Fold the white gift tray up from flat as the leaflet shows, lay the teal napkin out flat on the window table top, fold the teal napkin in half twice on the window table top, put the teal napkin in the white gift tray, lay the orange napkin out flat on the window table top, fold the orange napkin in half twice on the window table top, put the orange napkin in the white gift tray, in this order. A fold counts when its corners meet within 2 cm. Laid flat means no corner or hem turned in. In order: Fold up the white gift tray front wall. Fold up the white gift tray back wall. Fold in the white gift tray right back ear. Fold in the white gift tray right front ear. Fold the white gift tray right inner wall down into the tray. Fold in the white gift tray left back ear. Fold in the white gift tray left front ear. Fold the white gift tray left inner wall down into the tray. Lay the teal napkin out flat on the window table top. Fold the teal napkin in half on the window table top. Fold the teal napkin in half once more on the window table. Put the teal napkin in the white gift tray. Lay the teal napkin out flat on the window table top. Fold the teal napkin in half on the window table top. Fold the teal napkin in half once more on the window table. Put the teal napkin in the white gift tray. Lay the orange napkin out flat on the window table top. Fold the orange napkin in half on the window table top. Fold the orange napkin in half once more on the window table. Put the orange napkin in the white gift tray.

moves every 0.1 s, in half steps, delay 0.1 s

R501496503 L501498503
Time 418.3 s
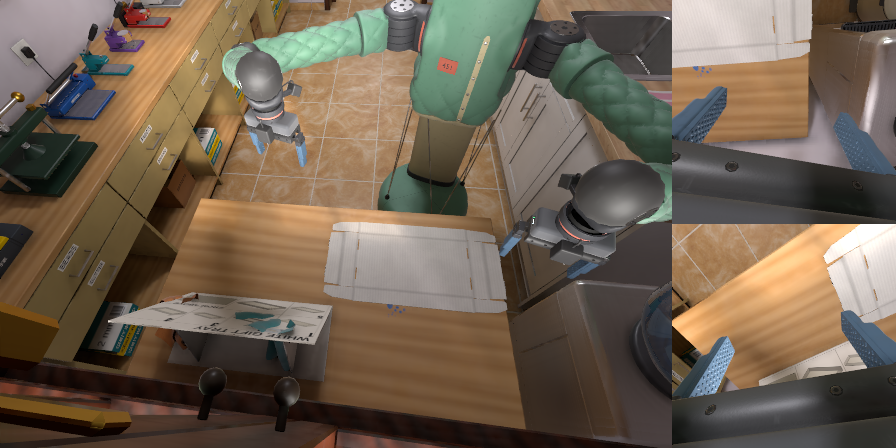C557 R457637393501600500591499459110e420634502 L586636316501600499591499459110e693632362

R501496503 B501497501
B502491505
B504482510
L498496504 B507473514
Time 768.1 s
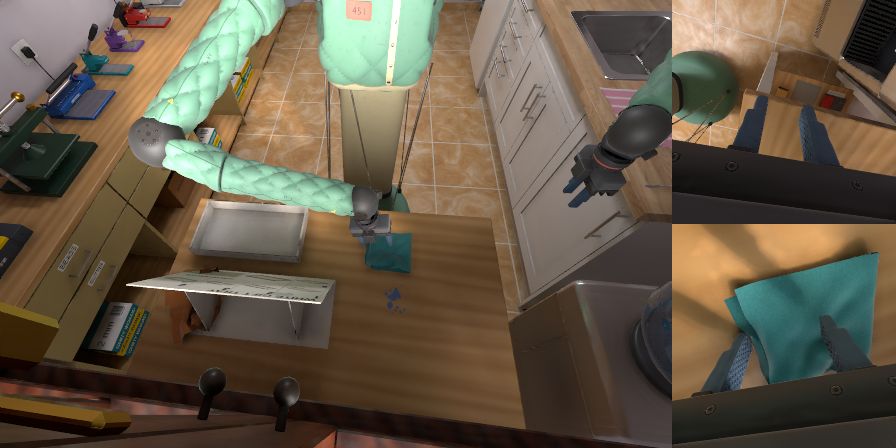C557 R520709368526597497595474485071e388616392 L635658368499600499492499400033e715572462

R514498502
R513498501
R511498500
R506498500
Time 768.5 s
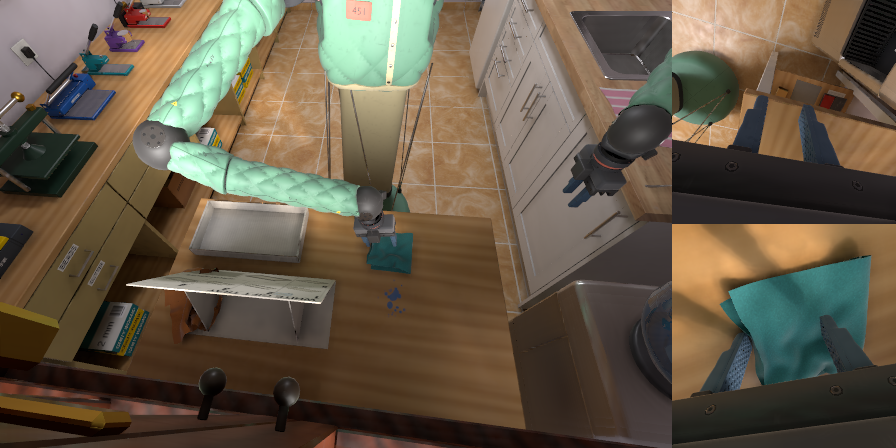C557 R523709368526597497595474485070e390617391 L635658368499600499492499400033e715572462

R502498501
hold
R499498502
hold
R497498503
R488496504
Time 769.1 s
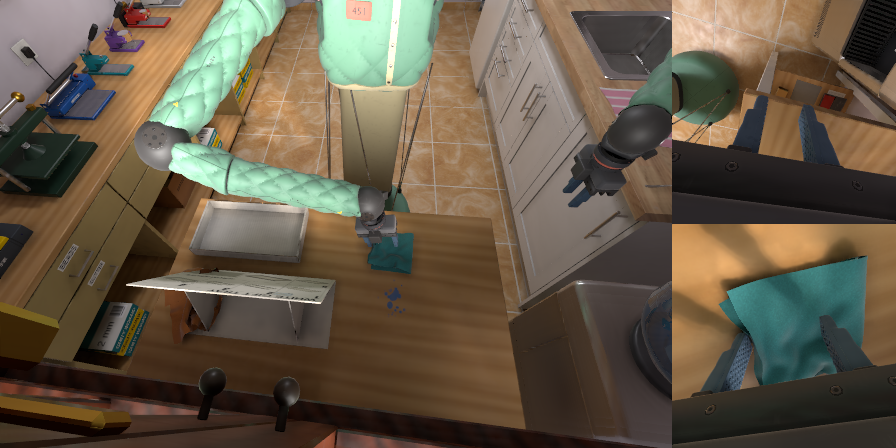C557 R524709367526596497595474485071e391617391 L635658368499600499492499400033e715572462

R478490506500500500488
R474474511
R479462515499500502475e485474500
R487468516500500506500
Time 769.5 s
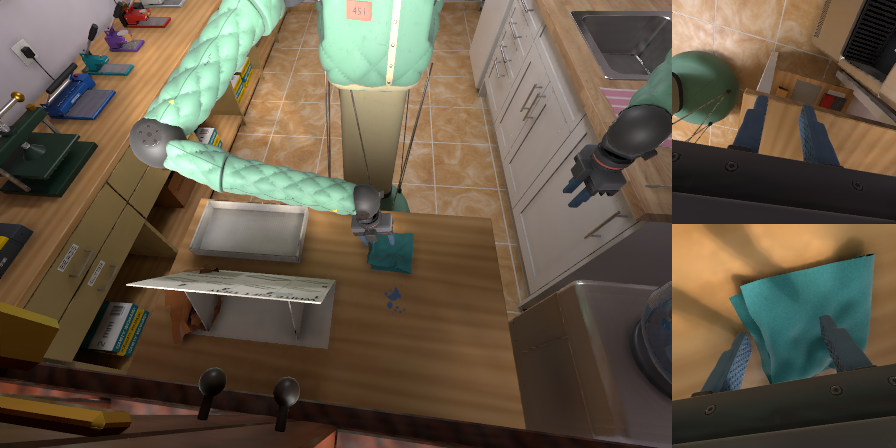C557 R521707369526596497595474486067e388616393 L635658368499600499492499400033e715572462

R497482518500500511486
R501496520503500514500
R503498520502500516486
R503500520501500518500
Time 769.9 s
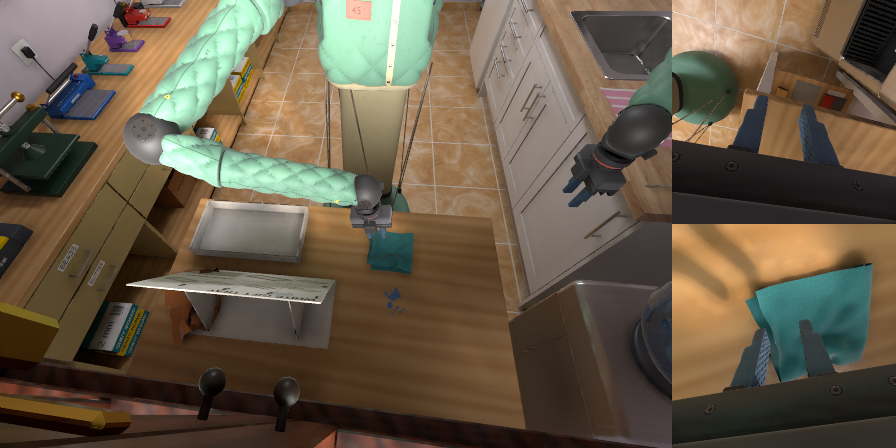C557 R519703372520598498597480485032e389612390 L635658368499600499492499400033e715572462

R503498520501500518491
R501498520502500516500
R501498520503500514493
R500498515502500512500
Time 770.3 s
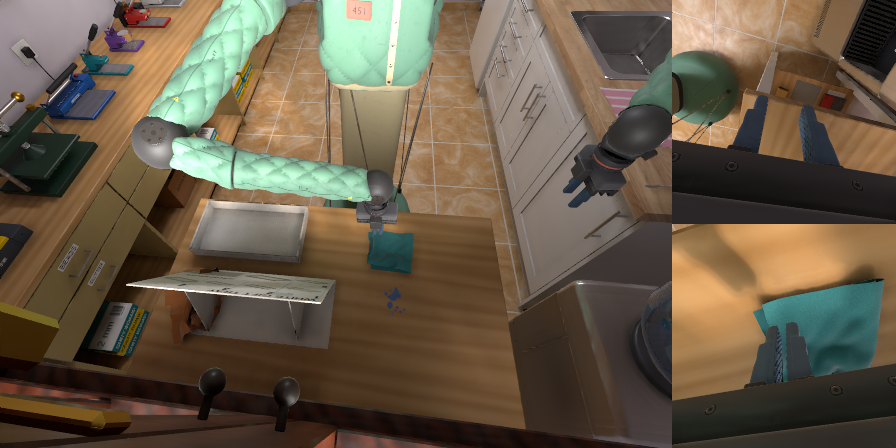C557 R520703376507600499599493485007e396611386 L635658368499600499492499400033e715572462

R500498511501500509500
R498504506e520496489
R498510504
R499518502
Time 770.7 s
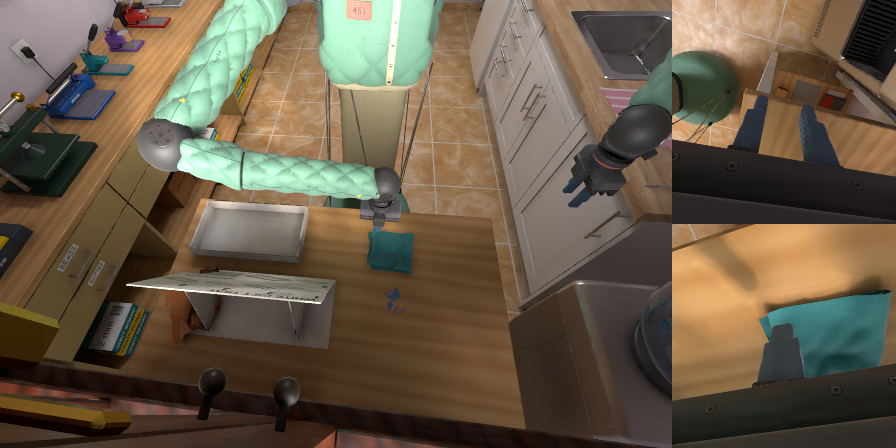C557 R520704378501600500599499485000e400610383 L635658368499600499492499400033e715572462

R498522504
R499524502
R499524502
R499518502
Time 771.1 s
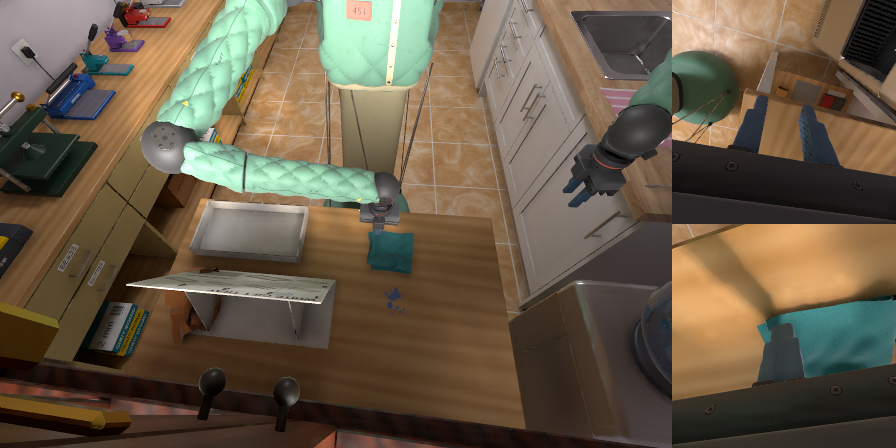C557 R520708378501600500599499485000e400613384 L635658368499600499492499400033e715572462

R501510503
R499504502
hold
hold
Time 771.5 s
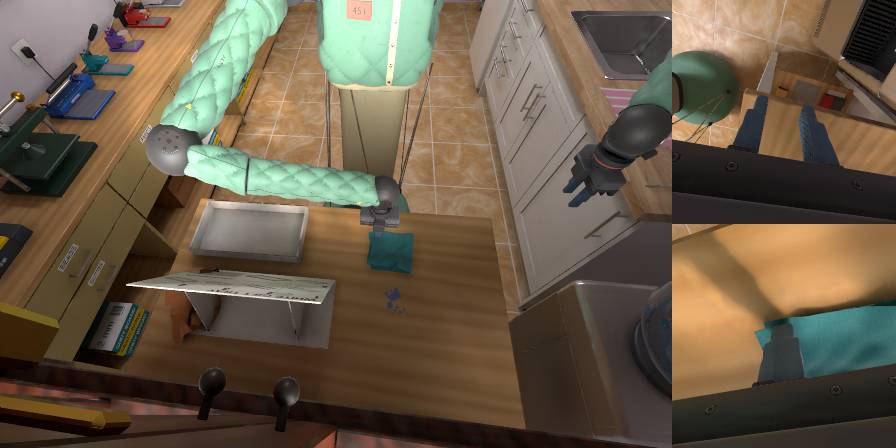C557 R520711378501600500599499485000e401615384 L635658368499600499492499400033e715572462

R499492502
R499480502
R501468498502500501500
R503460497e509478489
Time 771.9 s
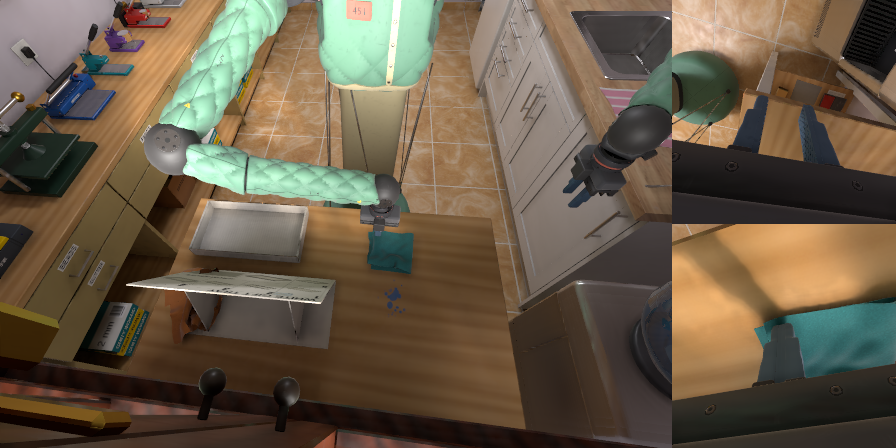C557 R521709378501600500599499485000e401614384 L635658368499600499492499400033e715572462

R511460494504500500500
R517462490509500499500
R519464486512500498500
R517464485512500498500
